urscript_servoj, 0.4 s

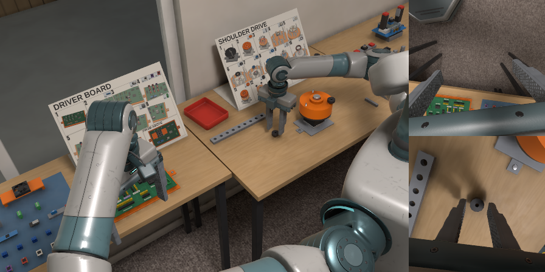R joints 61 57 -64 111 75 -96 -40, 549 -352 40, 0 -1 -100, -100 2 0, 40. L joints 121 65 -89 118 116 -109 58, 447 364 358, 0 0 -100, 0 100 0, 128. Torso joints 649. Base. Camera -40 654 1046, 51 -54 -66, -77 -63 -8
servoj([1.0649, 0.9988, -1.1176, 1.9316, 1.3177, -1.6785, -0.6975]) # right
rq_move(176) # right
servoj([2.1173, 1.1315, -1.5524, 2.0575, 2.0330, -1.9030, 1.0080]) # left
rq_move(0) # left
set_torso([0.649])
set_base([0.000, 0.000, 0.0000])

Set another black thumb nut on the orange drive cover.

servoj([1.0775, 1.0058, -1.1819, 1.9171, 1.3109, -1.6211, -1.2458]) # right
servoj([2.1156, 1.1325, -1.5533, 2.0595, 2.0313, -1.9009, 1.0080]) # left
set_torso([0.650])
set_base([0.000, 0.000, 0.0002])
